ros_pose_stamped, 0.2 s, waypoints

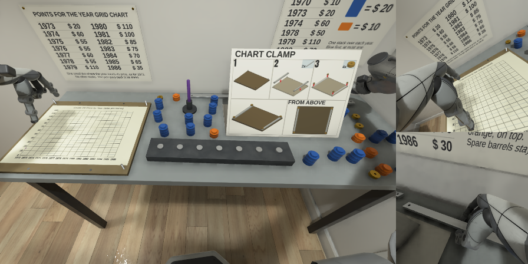R 698 -629 791, 6 45 -89, 99 -12 0, 13, tips 16 30 128, 18 72 130, 7 47 75, -11 43 66. L 601 402 943, 0 0 -100, -100 0 0, 74, tips 9 10 133, 16 -112 134, 6 -47 81, -11 -44 72. Base. Camera 132 -9 1275, 67 -8 -74, -12 -99 0
right_pose: {position: {x: 0.6980, y: -0.6288, z: 0.7912}, orientation: {x: -0.728, y: -0.644, z: -0.176, w: 0.156}}
right_gripper: {position: 0.0131}
right_thumb: {thumb_x: 0.0157, thumb_y: 0.0301, thumb_z: 0.1283}
right_index: {index_x: 0.0180, index_y: 0.0715, index_z: 0.1301}
right_middle: {middle_x: 0.0065, middle_y: 0.0473, middle_z: 0.0747}
right_ring: {ring_x: -0.0111, ring_y: 0.0434, ring_z: 0.0664}
left_pose: {position: {x: 0.6007, y: 0.4023, z: 0.9426}, orientation: {x: 0.706, y: -0.708, z: -0.001, w: 0.001}}
left_gripper: {position: 0.0735}
left_thumb: {thumb_x: 0.0087, thumb_y: 0.0102, thumb_z: 0.1330}
left_index: {index_x: 0.0162, index_y: -0.1123, index_z: 0.1339}
left_middle: {middle_x: 0.0062, middle_y: -0.0469, middle_z: 0.0806}
left_ring: {ring_x: -0.0105, ring_y: -0.0437, ring_z: 0.0717}
base: {forward: 0.0000, left: 0.0000, turn_left: 0.000}

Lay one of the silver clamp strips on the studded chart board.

right_pose: {position: {x: 0.6982, y: -0.6265, z: 0.7850}, orientation: {x: -0.727, y: -0.645, z: -0.178, w: 0.154}}
right_gripper: {position: 0.0148}
right_thumb: {thumb_x: 0.0137, thumb_y: 0.0240, thumb_z: 0.1279}
right_index: {index_x: 0.0175, index_y: 0.0756, index_z: 0.1267}
right_middle: {middle_x: 0.0066, middle_y: 0.0473, middle_z: 0.0762}
right_ring: {ring_x: -0.0111, ring_y: 0.0439, ring_z: 0.0674}
left_pose: {position: {x: 0.6008, y: 0.4022, z: 0.9428}, orientation: {x: 0.706, y: -0.708, z: -0.001, w: 0.001}}
left_gripper: {position: 0.0737}
left_thumb: {thumb_x: 0.0088, thumb_y: 0.0099, thumb_z: 0.1331}
left_index: {index_x: 0.0168, index_y: -0.1125, index_z: 0.1348}
left_middle: {middle_x: 0.0061, middle_y: -0.0471, middle_z: 0.0812}
left_ring: {ring_x: -0.0106, ring_y: -0.0428, ring_z: 0.0714}
